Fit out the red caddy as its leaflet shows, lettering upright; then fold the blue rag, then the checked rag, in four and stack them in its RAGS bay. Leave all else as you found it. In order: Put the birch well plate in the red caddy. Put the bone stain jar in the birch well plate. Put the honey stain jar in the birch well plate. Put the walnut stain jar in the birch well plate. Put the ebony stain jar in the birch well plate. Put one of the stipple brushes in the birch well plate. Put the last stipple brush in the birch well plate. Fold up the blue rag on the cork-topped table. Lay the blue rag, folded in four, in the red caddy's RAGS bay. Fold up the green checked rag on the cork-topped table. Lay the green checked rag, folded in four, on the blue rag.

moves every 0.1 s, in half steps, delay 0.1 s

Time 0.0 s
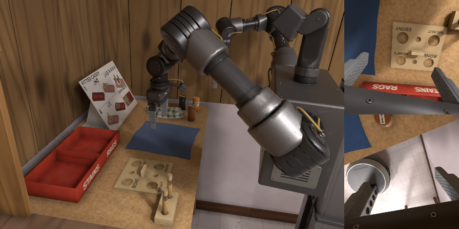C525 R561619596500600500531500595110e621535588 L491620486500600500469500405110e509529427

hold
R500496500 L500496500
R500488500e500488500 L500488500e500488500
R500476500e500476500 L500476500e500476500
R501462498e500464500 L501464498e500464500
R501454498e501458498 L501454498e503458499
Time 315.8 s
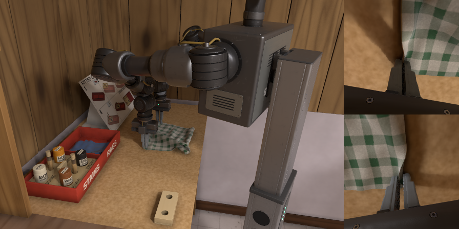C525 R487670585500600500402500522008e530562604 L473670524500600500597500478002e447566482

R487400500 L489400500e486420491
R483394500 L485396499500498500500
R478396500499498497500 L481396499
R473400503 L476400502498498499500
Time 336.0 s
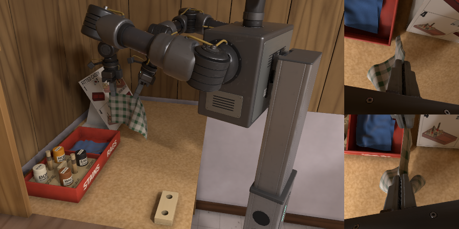C525 R459617537457590495488500599002e519539592 L436616542502600510518490598002e444532476

R443498491500498506500 L442498491504500500500
R443500493498498506500 L443500493506500500500
R443502493498500506500 L442502495
R443502493500500506500 L440502494504500501500
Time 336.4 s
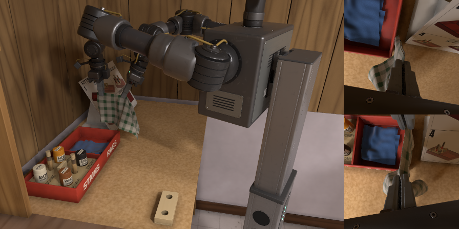C525 R447616535454588494486500599002e516541586 L423616539502599513517487598002e442533474

R442504495 L442502495504500500500
R444504496500498504500 L442502495506500500500
R448504495498498506500 L446502497
R455504496e486504474 L453502495504500501500
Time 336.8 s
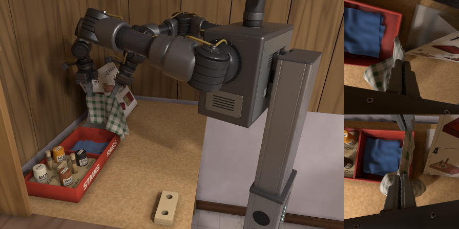C525 R435616534451587493486500599002e512543580 L411616538503599516517484597002e443535475

R473504498 L471502498
hold
hold
R504500501
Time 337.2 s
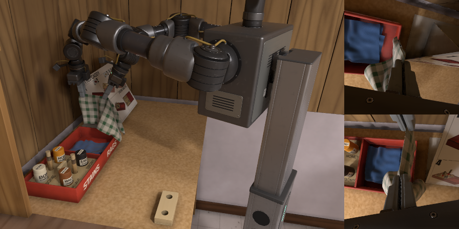C525 R428617533450586492485500599002e510544576 L404617538503598518517482597002e444537478

hold
hold
hold
hold
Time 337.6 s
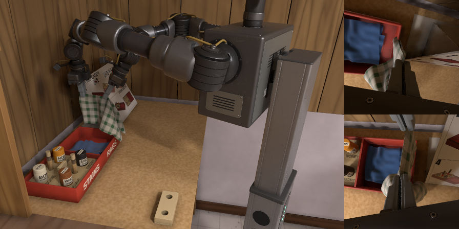C525 R428617534449586492485500599002e510544576 L405617538502598518517482597002e444537478

hold
hold
hold
hold
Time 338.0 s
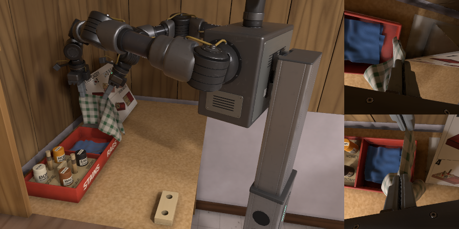C525 R428617534449586492486500599002e510544576 L405617538502598518517482597002e444537478

hold
hold
hold
hold
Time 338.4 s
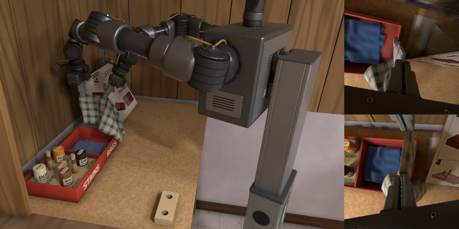C525 R428617534449586492486500599002e510544576 L405617538502598518517482597002e444537478

hold
hold
hold
hold
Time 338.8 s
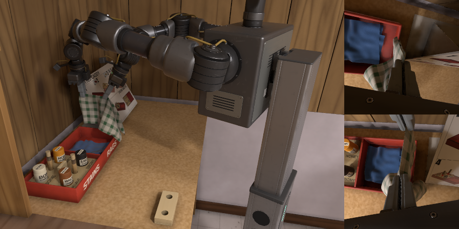C525 R428617534449586492486500599002e510544576 L405617538502598518517482597002e444537478

hold
hold
hold
hold
R509478499 L506476500
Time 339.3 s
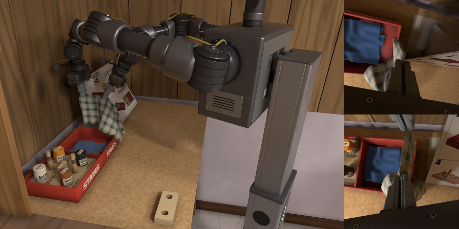C525 R428617534449586492486500599002e510544576 L405617538502598518517482597002e444537478

R517456500501500496500 L515454499
R527442502 L526440499497500501500
R536442501502498494500 L536440501
R548448508501498492500 L548446508496498499500
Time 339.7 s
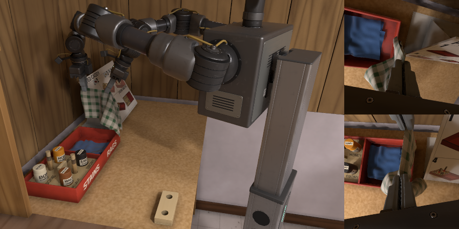C525 R432608534451587493486500599002e511539578 L408608538502599517517483597002e444532476

R563456515501498492500 L562456513496496499500
R576468520501496492500e534464545 L575468517496496500500e508462495
R581478522501496492500 L583474518496496500500e510464495
R588482522499496491500 L587480518496496499500e511472500
